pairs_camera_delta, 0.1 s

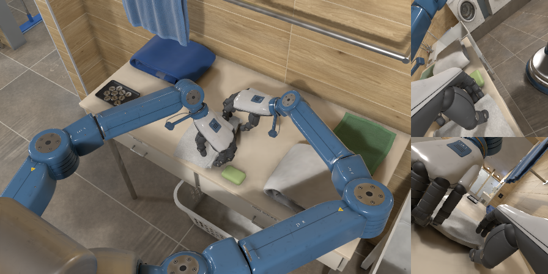R 116 -58 1481, -27 42 87, -81 -59 4, 48, tips 21 32 177, 30 101 178, 6 101 178, -18 102 172, -39 105 155. L 19 71 1390, -9 54 84, -84 -49 22, 35, tips 21 -38 177, 30 -94 178, 6 -95 178, -18 -96 172, -39 -98 155. Camera 2051, -7 -62 -79

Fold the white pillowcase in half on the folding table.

R: position x=+2 y=-1 z=-4 rotation rx=-0.6 ry=+0.6 rz=-0.5 grip=-1 thumb thumb_x=+0 thumb_y=+0 thumb_z=+0 index index_x=+0 index_y=+1 index_z=+1 middle middle_x=+0 middle_y=+0 middle_z=+0 ring ring_x=+1 ring_y=+0 ring_z=+0 little little_x=+0 little_y=+0 little_z=+1 | L: position x=+2 y=-5 z=-9 grip=-1 thumb thumb_x=+0 thumb_y=+0 thumb_z=+0 index index_x=+0 index_y=+0 index_z=+0 middle middle_x=+0 middle_y=+0 middle_z=+0 ring ring_x=+0 ring_y=+1 ring_z=+0 little little_x=+0 little_y=+0 little_z=+0
